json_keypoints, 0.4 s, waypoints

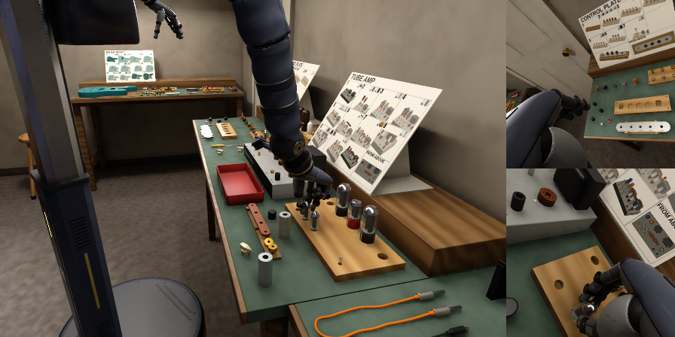R 294 -543 55, 0 0 -100, 100 0 0, 13, tips 15 32 124, 24 60 126, 6 61 125, -10 40 63, -21 40 57. L 459 330 454, 0 0 -100, -100 0 0, 96, tips 15 12 123, 21 -106 124, 4 -106 125, -13 -107 122, -28 -104 102. Base. Camera -291 -955 450, 64 66 -38, 72 -69 0
{"right": {"points": [294.4, -542.7, 174.8, 277.5, -543.2, 54.9, 310.8, -543.1, 54.8], "thumb": [14.6, 32.2, 124.4], "index": [24.3, 60.4, 126.0], "middle": [5.8, 60.8, 125.3], "ring": [-9.8, 40.4, 62.9], "little": [-20.8, 39.5, 56.7]}, "left": {"points": [458.7, 329.7, 574.0, 400.7, 329.7, 454.0, 516.7, 329.7, 454.0], "thumb": [15.0, 12.0, 123.1], "index": [21.1, -105.7, 124.2], "middle": [4.0, -106.2, 125.3], "ring": [-12.6, -106.9, 121.5], "little": [-28.2, -104.4, 102.2]}, "base": [0.0, 0.0, 0.000]}

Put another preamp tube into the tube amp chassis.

{"right": {"points": [294.5, -542.4, 190.5, 284.2, -542.9, 70.5, 304.2, -542.9, 70.5], "thumb": [16.2, 45.3, 120.8], "index": [22.3, 51.4, 123.0], "middle": [5.8, 54.8, 122.3], "ring": [-9.8, 40.3, 58.4], "little": [-21.0, 40.1, 53.7]}, "left": {"points": [458.8, 329.7, 573.9, 400.8, 329.7, 453.9, 516.8, 329.7, 453.9]}}
